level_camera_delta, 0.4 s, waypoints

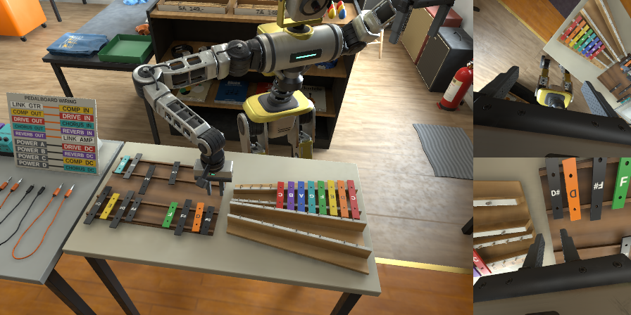R -69 760 617, 1 100 0, -100 1 9, 28. L 437 315 750, 0 100 0, -94 0 -34, 110. Base. Camera 852, 0 70 71, 100 0 0

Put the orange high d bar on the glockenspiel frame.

R446541491500499501500 L499499499 B500500500
